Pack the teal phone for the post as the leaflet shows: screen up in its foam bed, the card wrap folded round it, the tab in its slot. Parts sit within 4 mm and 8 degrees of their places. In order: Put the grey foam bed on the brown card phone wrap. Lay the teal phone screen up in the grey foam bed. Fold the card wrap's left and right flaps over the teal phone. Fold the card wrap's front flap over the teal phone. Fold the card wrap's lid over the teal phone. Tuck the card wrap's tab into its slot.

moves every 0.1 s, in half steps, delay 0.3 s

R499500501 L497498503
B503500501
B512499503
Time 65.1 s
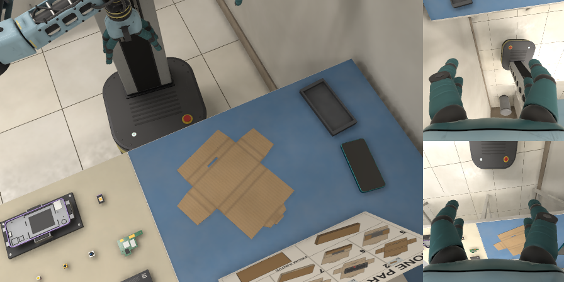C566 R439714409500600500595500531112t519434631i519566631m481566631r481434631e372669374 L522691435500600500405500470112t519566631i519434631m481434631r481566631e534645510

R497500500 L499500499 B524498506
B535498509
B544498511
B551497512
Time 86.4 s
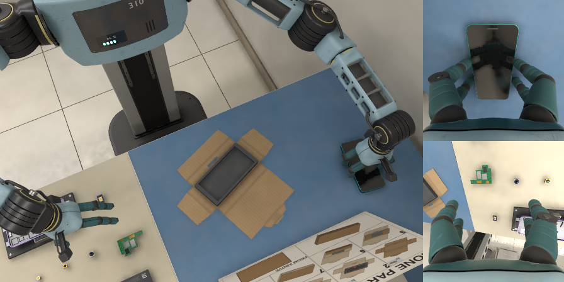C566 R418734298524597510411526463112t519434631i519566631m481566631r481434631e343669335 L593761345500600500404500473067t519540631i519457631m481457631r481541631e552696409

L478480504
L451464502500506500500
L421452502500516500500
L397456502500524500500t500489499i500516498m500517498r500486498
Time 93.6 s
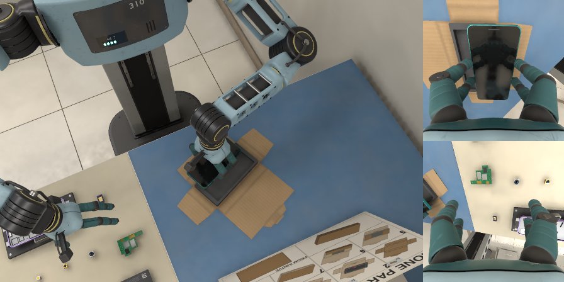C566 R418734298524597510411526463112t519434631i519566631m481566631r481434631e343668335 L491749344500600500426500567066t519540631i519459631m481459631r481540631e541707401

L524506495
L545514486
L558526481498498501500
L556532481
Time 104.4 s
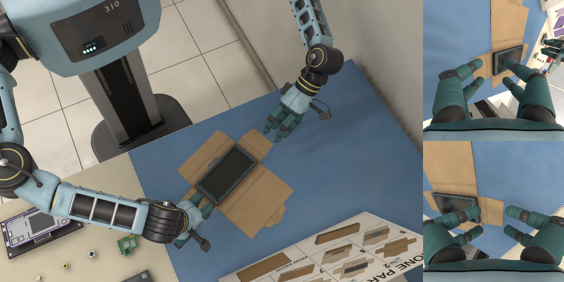C566 R481750306525593526436536432033t519475609i519525609m481525609r481475609e397680312 L533743362455574451450433445034t519525631i519475631m481475631r481525631e536693462

hold
hold
hold
hold
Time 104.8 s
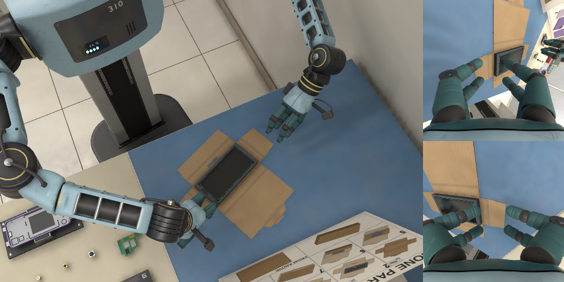C566 R483750306524593526436536432033t519475609i519525609m481525609r481475609e397680312 L535743362454574451450433445034t519525631i519475631m481475631r481525631e536693462

hold
hold
R496504502 L496502500
R499528503 L497528499
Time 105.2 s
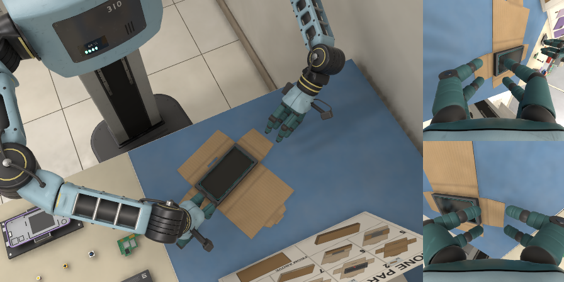C566 R482750306524593526436536432033t519475609i519525609m481525609r481475609e397680312 L535743362455574451450433445034t519525631i519475631m481475631r481525631e536693462

R504556504500498500500 L497554499
R505566506 L496566497
R506562508 L496562496
R505548509 L492546493
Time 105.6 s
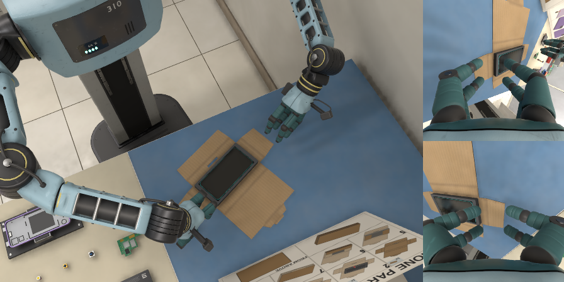C566 R482751306524593526436536432033t519475609i519525609m481525609r481475609e397680313 L534744362455574451450433445034t519525631i519475631m481475631r481525631e536693462

R508534512 L487534493
R509520513 L483518488
R513508516 L484508486
R510502515 L487502487
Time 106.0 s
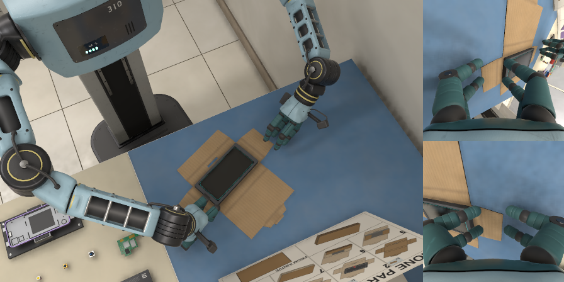C566 R484762307524593527437536431033t519475609i519525609m481525609r481475609e401686315 L534755361454574451450433445034t519525631i519475631m481475631r481525631e535699460

Ri500501501m500501501 L491500491i500499500
R505496509 L492496493
R505490509 L493490495
R505482509 L493482495
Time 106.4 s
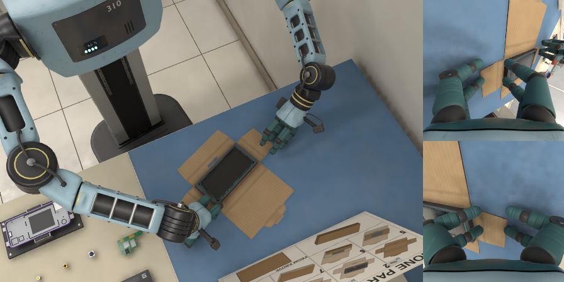C566 R485764309524594526437535431033t519475609i519524609m481525609r481475609e403688316 L532757360455574451450433445033t519525631i519476631m481475631r481525631e534701458

R505474509 L493474495m500504500
R505468509 L490468494m500507499
R505466511m500497498 L489466492m500509499
R508468516m500497497 L486468489m500511499
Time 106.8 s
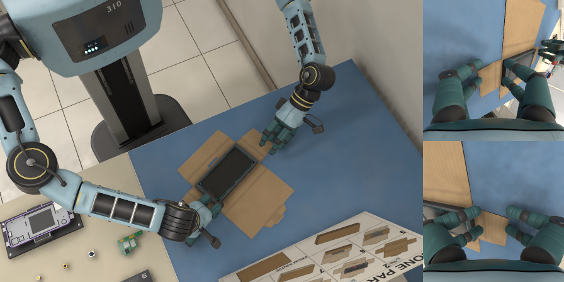C566 R486763309524594526437535431034t519475609i519525610m481527611r481475609e403687316 L532756359455575452449434445034t519525631i519475631m481470632r481525631e534700458

R512470519m500496497 L484470486498498501500m500513498
R515472521m500496497 L479472481m500515498
R515476521 L479476481m500516498
R501480506m500498499 L490478494m500512498
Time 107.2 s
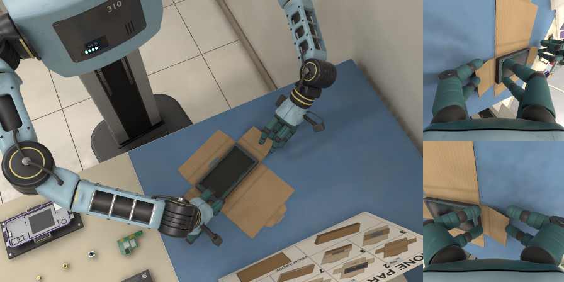C566 R487758310524594526437535431034t519475609i519525610m481527611r481475609e403684315 L531751358455575452449434445034t519525631i519475631m481467632r481525631e535699458

R485484488 L508484512
R471496474 L522496527m500498500
R467512470m500501501 L526512534m500493501
R471536474 L522536529m500492502
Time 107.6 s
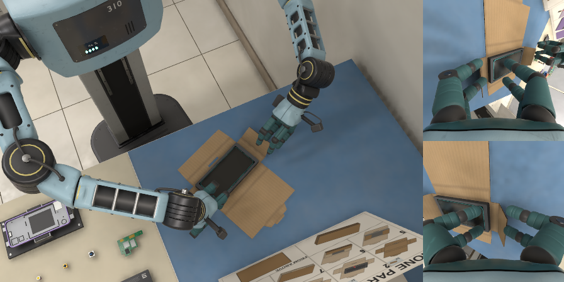C566 R489754313524593527437536431034t519475609i519525610m481524608r481475609e404682315 L529747356455575451450434445034t519525631i519475631m481481630r481525631e536698457

R478552480m500502501 L517552520m500494501
R488554490 L507552510
R497544499 L499542503
R500526504 L496526500
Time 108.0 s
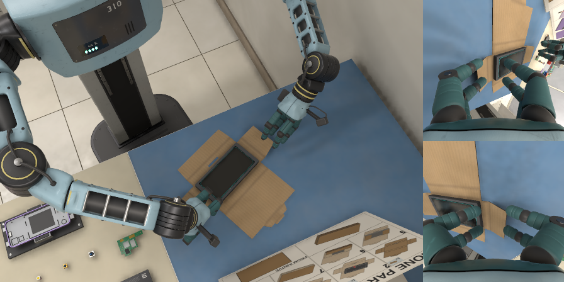C566 R485755308524593527437536431034t519475609i519525610m481524609r481475609e400683314 L533748360455574450450433445034t519525631i519475631m481478630r481525631e535696460

hold
hold
hold
hold
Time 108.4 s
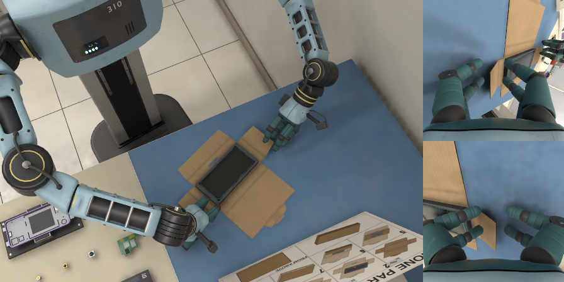C566 R484763307524593527437536431034t519475609i519525610m481525609r481475609e401687315 L534756361455574450450433445034t519525631i519475631m481475631r481525631e534699460

R507498510 L491498491
R520500521 L484498481
R529502530 L478498475
R528500533501500497500 L476494474
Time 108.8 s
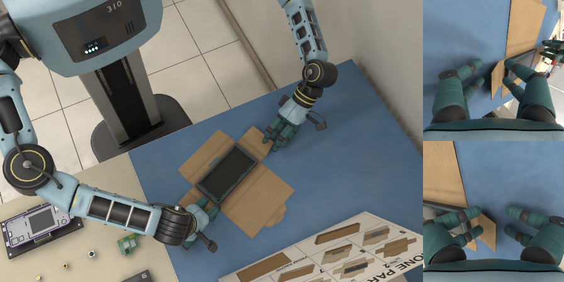C566 R484764307524593527437536431034t519475609i519525610m481525609r481475609e401688316 L534757361455574450450433445034t519525631i519475631m481475631r481525631e534699460

R521486528503500496500 L478480480
R514470520505500493500 L480466483
R514456520507500492500 L478454480
R519452524509500491500 L473452473500502500500
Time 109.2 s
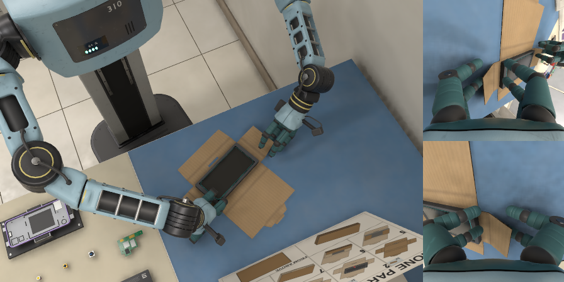C566 R489764312524593527437536431034t519475609i519525609m481525609r481475609e405688317 L531756357455574451450433445034t519525631i519475631m481475631r481525631e534701457

R525456532510500493500 L464456464m500501500
R531464538510500493500 L458466456
R535476543510500493500m500499500 L453482452m500502500
R539490545509500491500 L451496451m500503500
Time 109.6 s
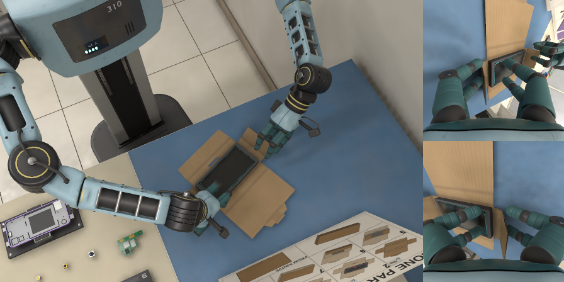C566 R492757316529591531439542433034t519475609i519525610m481526610r481475609e405686317 L527749353455574451450433445034t519525631i519475631m481473631r481525631e535701455

R534504541509500491500 L456510457
R526512534509500491500 L465520466
R515516521509500491500m500499499 L477522476
R505516518507500492500 L484522486t500502500i500499500m500500499r500502500
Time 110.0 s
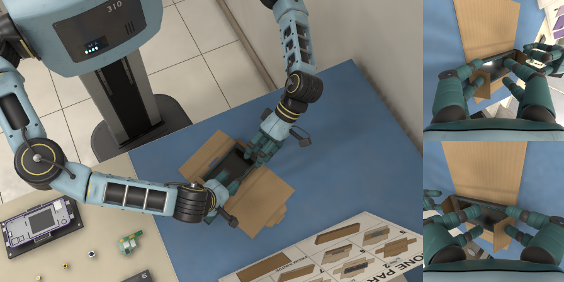C566 R499753323532588536441548435034t519475609i519525610m481526610r481475609e407686318 L519747345454575451449433445034t519525631i519475631m481474631r481525631e535704449

R477512530e472504485 L489516492m500499500
R448508549502500495500 L494508496503498501500t500503500i500498500m500497500r500503500
R426506562495500491500 L496502496508498503500i500498500m500496501
R420504567491500482500m500501501 L495498494514500502500t500505500i500494500m500491501r500505500
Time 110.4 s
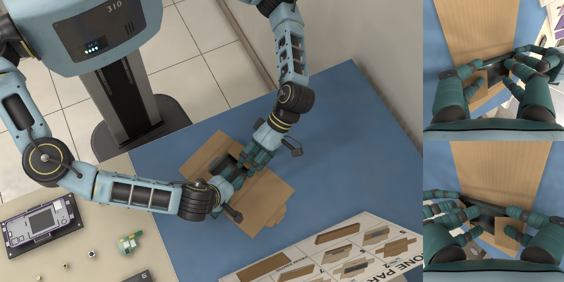C566 R502756327536584540443554438034t519475609i519525610m481524609r481475609e409690320 L516751341454574451450433445035t519526631i519474631m481476631r481525631e533707444

R430504558484500472500m500502502 L489494488520502499500t500513500i500487500m500480500r500513500
R447506547478498466500 L485488479523502497500t500505500i500495500m500487500r500505500
R472506532482498469500 L481488471529502495500t500513500i500486500m500476498r500514500
R489504523490498476500m500506503 L477490469530502494500t500504500i500494500m500484499r500506500
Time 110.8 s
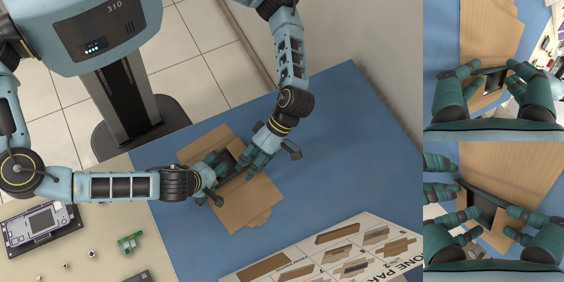C566 R491757337542583536447555436034t519475609i519526610m481522608r481475609e397688314 L515751340453576455451436442043t519530631i519471631m481473631r481529631e533708442

R501506515m500507504 L478498471536504491500t500515500i500483500m500474497r500516500
R505506515m500508505 L480506474538506487500t500516499i500483499m500472495r500517499
R506508512m500509506 L484514481543508483500t500514500i500485500m500476495
R506508512m500510506 L487520487546510479500m500483495
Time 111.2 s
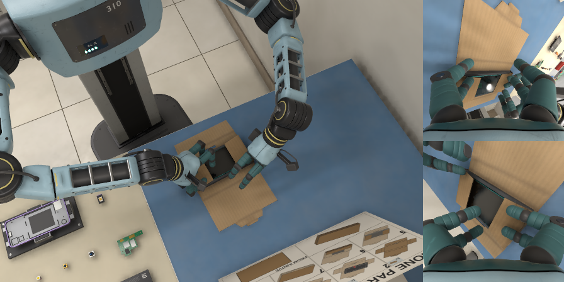C566 R487757341556578528457556430034t519475609i519525610m481521606r481475609e387685311 L512750335455584470448448432066t519541631i519459631m481453630r481541632e533707430

Rm500510507 L487524493546512477500m500491497r500504500
R505508509m500510507 L488526495544514476500t500501500i500499500m500498500
R499500512498502501500m500510507 L490526498537514477500m500503502
R493492517496504502500m500511508 L493524499532512479500m500507504
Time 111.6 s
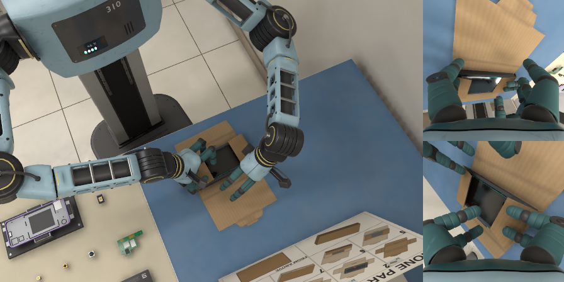C566 R488757343556578528457556429034t519475609i519525610m481522607r481475609e388685311 L509753332463593495441472425098t519557631i519443631m481428626r481556631e529704414

R483486524498518505500 L496518502520506486500m500510504
R475484531504532507500 L496512502m500511504
R474486529509550509500 Lm500512504
R481486525511562508500m500504501 Lm500511503
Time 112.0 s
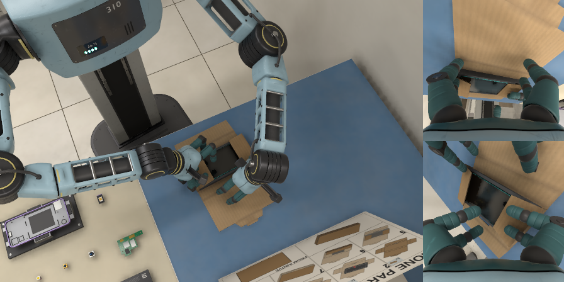C566 R487755345555579527455555429034t519475609i519525610m481526611r481475609e389684311 L508757332475595519433497426099t519557631i519443631m481430628r481558631e522700400

R488490522512568510500m500502499e503526505 Lm500511503
R492492520512570510500m500500498e513530509 Lm500512503
R494494519513572512500m500498497e524532512 Lm500512503
R495494521513572512500m500496496e530534516 Lm500513503
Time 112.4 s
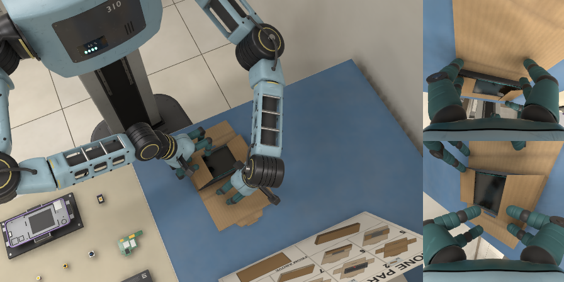C566 R483753349556581514434555448034t519475609i519525610m481531614r481475609e387684310 L508758333478595522433501426099t519557631i519443631m481436630r481558631e520700397

R496500522513572512500e539536520 Lm500513503
R497504521513570512500m500498498e546534524 Lm500514502
R501508520513570512500m500499499e549534527
R504512516513570512500e551532530 Lm500513502
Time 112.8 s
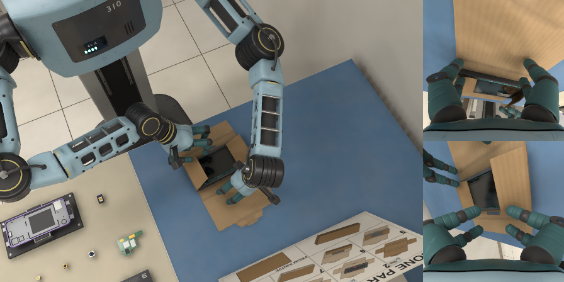C566 R482752352553585497416552485034t519475609i519525610m481527611r481475609e390690312 L508758333478595522433502426099t519557631i519443631m481439630r481558631e520700397

R505516513513570512500 Lm500512502
R503518510513570512500
R502520508513568512500
R501522506510560511500
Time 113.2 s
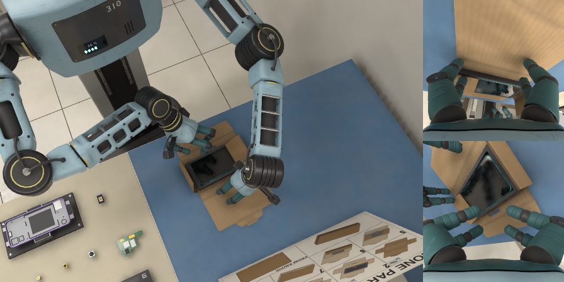C566 R482754355543589484415546525034t519475609i519525610m481525610r481475609e397696317 L508758333478595522433502426099t519557631i519443631m481443631r481558631e520700397

R500516504508542507500
Lm500511503
hold
Lm500510503
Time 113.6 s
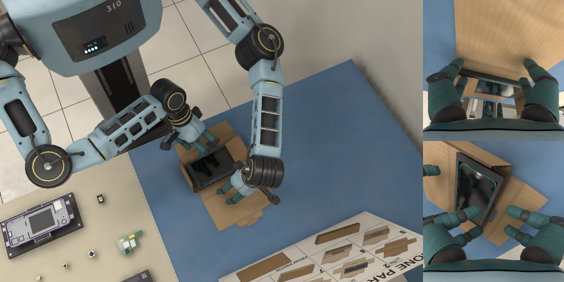C566 R483758356529593477428537559034t519475609i519525610m481525610r481475609e405701323 L508758333478595523433502426099t519557631i519443631m481443631r481558631e520700397

hold
hold
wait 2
R500500500
R502500499
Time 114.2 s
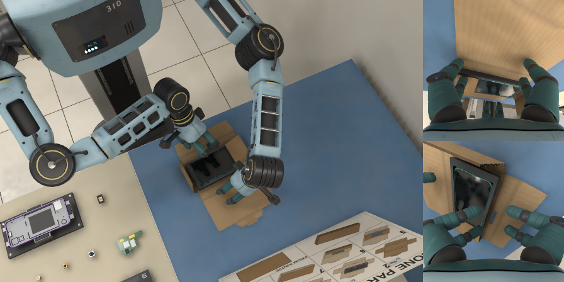C566 R482758356527593476431536563034t519475609i519525610m481525610r481475609e406703324 L508758333478595523433502426099t519557631i519443631m481443631r481558631e519699397

Lm500510502
R500500500 L498506501
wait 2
R481496498500472500500
R462492497499444498500
R450488494496422497500
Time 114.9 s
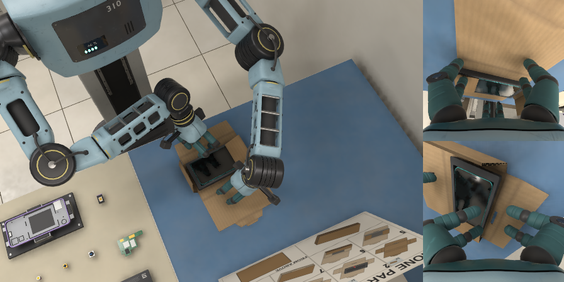C566 R483758356527593476431536563034t519475609i519525610m481525610r481475609e406703324 L508758333478595523433502426099t519557631i519443631m481443631r481558631e520699397

R445488494498416496500 Lm500509502
R449488492498416496500
R452488489500416496500
R460490482500418496500
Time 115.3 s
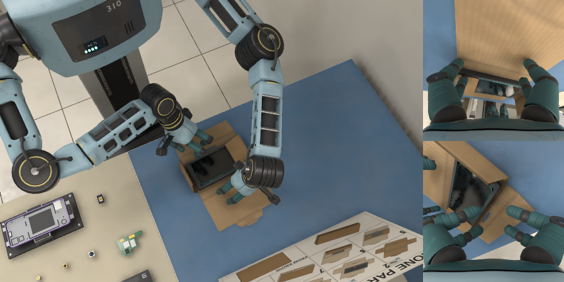C566 R477757355534593485415537538034t519475609i519525610m481525610r481475609e399700319 L508758333478595523433502426099t519557631i519443631m481443631r481558631e519699397

R469490473502420495500
R485492465500426496500e450458481
R499494458499434494500e471464488 Lm500509502
R515496463498450492500e492474493
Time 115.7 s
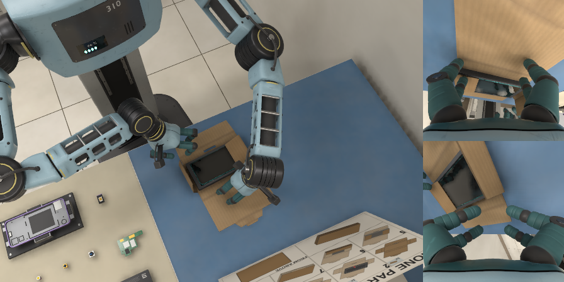C566 R469755354540592503409540493034t519475609i519525610m481525610r481475609e385694313 L508758333478595523433502426099t519557631i519443631m481443631r481558631e520699397

R525496474498468492500
R528496493495482491500 Lm500509501
R530496505493492490500
R530496514493498490500 Lm500508501
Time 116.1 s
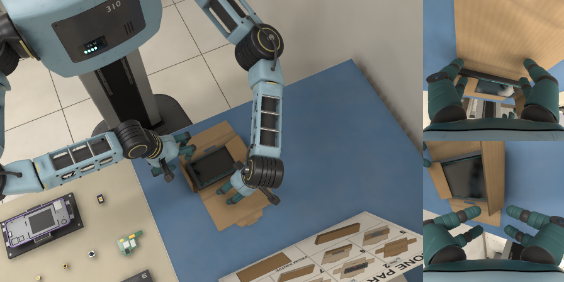C566 R470754348540590517419543460034t519475609i519525610m481525610r481475609e379688310 L508758333478595523433502426099t519557631i519443631m481443631r481558631e520700397

R529498517492500488500
R530502519492500488500
R530506519494500488500 Lm500508502
R528512520493500486500
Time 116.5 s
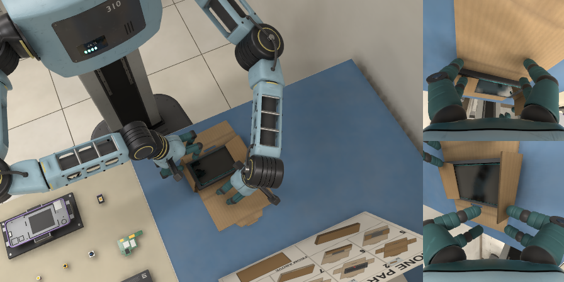C566 R475754348543589516424546454034t519475609i519525610m481525610r481475609e382687310 L508758333478595523433502426099t519557631i519443631m481443631r481558631e520700397

R524516517492498484500
R518520513491498482500
R513520509491498482500
R507516505495498485500
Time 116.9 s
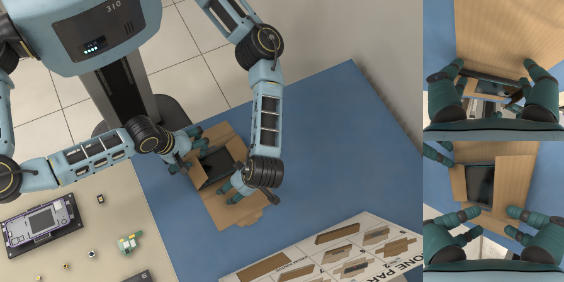C566 R480755351550586512427549452034t519475609i519525610m481525610r481475609e385690311 L508758333478595523433502426099t519557631i519443631m481443631r481558631e520700397

R502514504
R499508503499500494500
Lm500508503
hold
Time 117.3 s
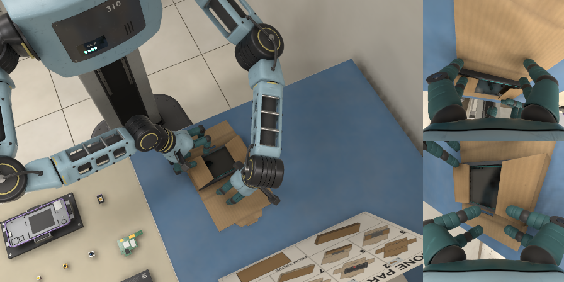C566 R483758352558581509433554449034t519475609i519525609m481525610r481475609e385694313 L508758333478595523433502426099t519557631i519443631m481443631r481558631e520700397

hold
hold
R497502499 Lm500508502
R495504498 L498504501
R492506497i500502501 L496498502490502507500
